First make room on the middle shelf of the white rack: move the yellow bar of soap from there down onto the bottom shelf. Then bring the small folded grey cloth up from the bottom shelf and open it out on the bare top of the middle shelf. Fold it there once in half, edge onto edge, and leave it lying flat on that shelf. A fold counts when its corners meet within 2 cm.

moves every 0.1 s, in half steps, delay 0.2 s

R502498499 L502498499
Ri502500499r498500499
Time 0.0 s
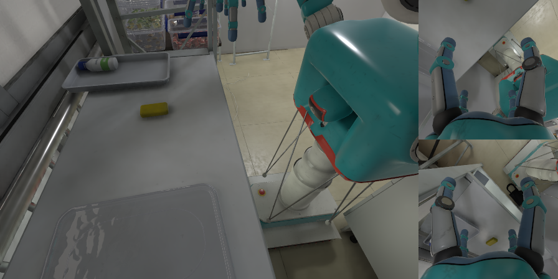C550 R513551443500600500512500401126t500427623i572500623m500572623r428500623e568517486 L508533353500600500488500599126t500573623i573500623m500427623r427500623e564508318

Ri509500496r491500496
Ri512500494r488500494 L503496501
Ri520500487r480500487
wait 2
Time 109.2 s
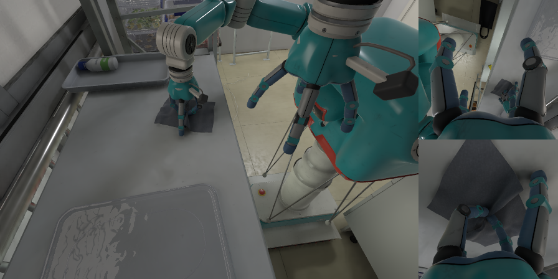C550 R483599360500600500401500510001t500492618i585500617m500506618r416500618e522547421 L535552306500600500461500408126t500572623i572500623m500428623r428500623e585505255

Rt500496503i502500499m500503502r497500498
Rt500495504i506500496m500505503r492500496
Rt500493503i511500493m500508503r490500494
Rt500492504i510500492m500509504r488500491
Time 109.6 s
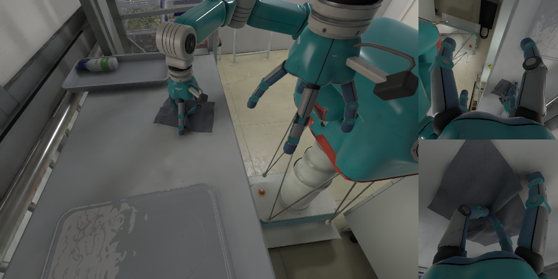C550 R483598360500600500401500510002t500492619i584500618m500507620r418500618e522547421 L535552306500600500461500408126t500572623i572500623m500428623r428500623e585505255

Rt500491504i509500493m500509504
R503506501t500490504m500510504r494500495
R503506501t500494504m500506504
Rt500494503m500506503
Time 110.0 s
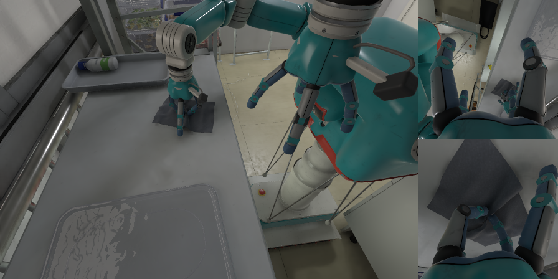C550 R483598360500600500401500510009t500489620i596500609m500511621r405500609e522546421 L535552306500600500461500408126t500572623i572500623m500428623r428500623e585505255

R500506500t500500501i499500501m500497499r501500501
R500506500t500506498i496500503m500490495r505500504
Rt500510495i494500505m500484491
Rt500510494i495500504m500484490r505500504
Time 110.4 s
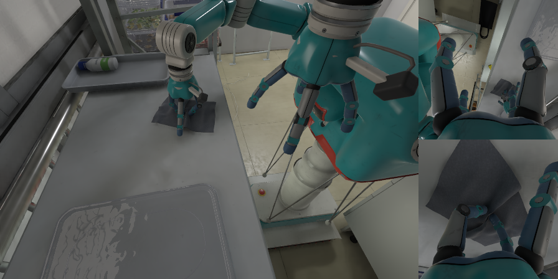C550 R483598360500600500401500510005t500491620i595500610m500509620r405500610e522547421 L535552306500600500461500408126t500572623i572500623m500428623r428500623e585505255

Rt500508496i495500504r505500504
Ri495500504m500487492r505500504
R501504502i494500504r506500504
Ri494500504m500486492r506500504
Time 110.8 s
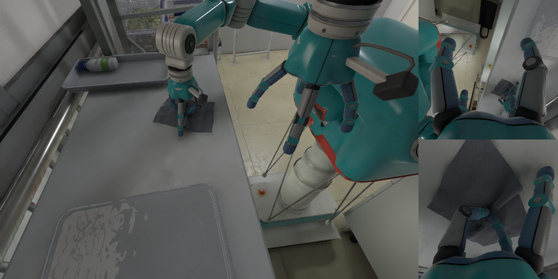C550 R483598360500600500401500510000t500493619i588500615m500506619r412500615e522547421 L535552306500600500461500408126t500572623i572500623m500428623r428500623e585505255

Rr506500504
R501506502t500508495i495500503m500486491r506500503
Rt500509495r505500503
hold
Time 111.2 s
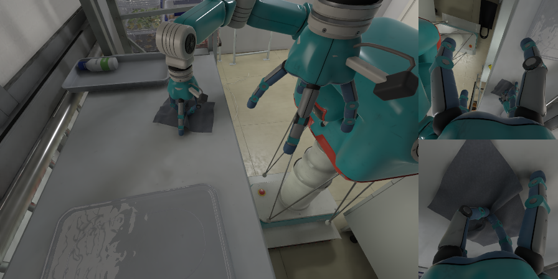C550 R483598360500600500401500510000t500493619i582500619m500506619r419500620e522547421 L535552306500600500461500408126t500572623i572500623m500428623r428500623e585505255

R501504502i498500501r503500502
Rr502500501
Rr501500500
Ri498500501
Rr501500500
Rr502500501
hold
R500494500
R501486502
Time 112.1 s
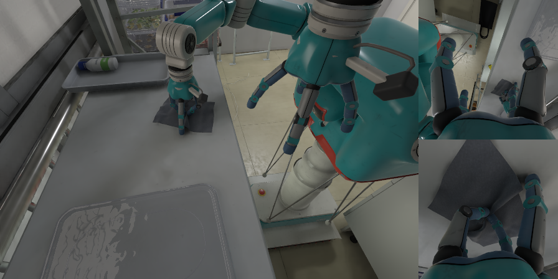C550 R483598360500600500401500510000t500493620i578500621m500506619r423500621e522547421 L535552306500600500461500408126t500572623i572500623m500428623r428500623e585505255

R503476501m500485491
R503464501500498500500
R503456501500496500500
R504446501501496502500t500510494m500485490
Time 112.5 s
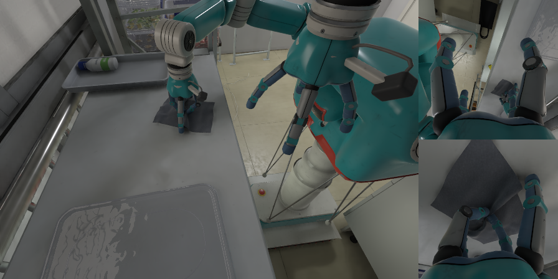C550 R483595360500600500401500510000t500493620i578500621m500506620r424500622e522545421 L535552306500600500461500408126t500572623i572500623m500428623r428500623e585505255

R504440501501494502500
R504438501500494500500
R506440500500494500500
R511440501500494500500
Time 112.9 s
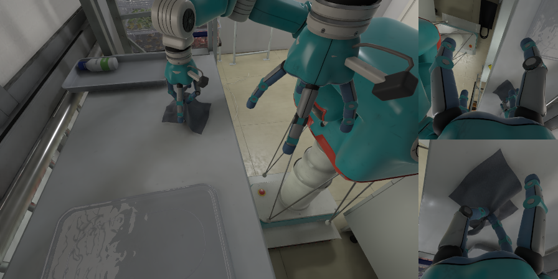C550 R483582360500600500400500506000t500493620i578500621m500506620r424500622e524540419 L535552306500600500461500408126t500572623i572500623m500428623r428500623e585505255

R522446503500494500500
R542456507500492500500e510468524
R563472510500492500500e508468542
R576486512500494500500
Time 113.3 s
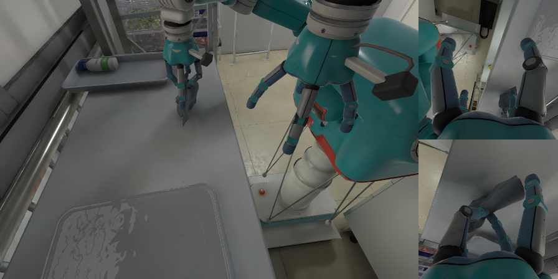C550 R488571361500600500400500500000t500493620i578500621m500506620r424500622e527534421 L535552306500600500461500408126t500572623i572500623m500428623r428500623e585505255

R582494512500494500500
R584498512499494498500
R586498511499494498500
R586498511499492498500e511480532
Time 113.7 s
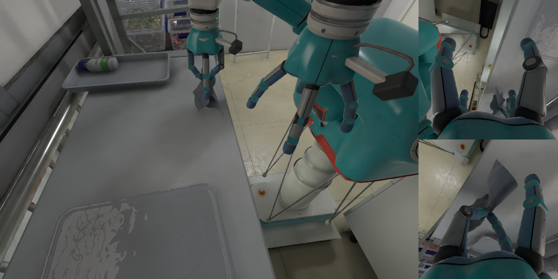C550 R505570363499600500400499496000t500493620i578500621m500506620r424500622e528530431 L535552306500600500461500408126t500572623i572500623m500428623r428500623e585505255

R582500510500492500500e511482526
R577508510502494499500e507490521
R565522510501496497500
R544540504499498498500
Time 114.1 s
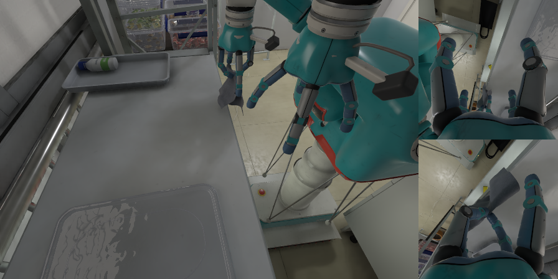C550 R523571366499600501400499490000t500493620i578500621m500506620r424500622e530526437 L535552306500600500461500408126t500572623i572500623m500428623r428500623e585505255

R524552502
R511546502
R507532502
R504514501
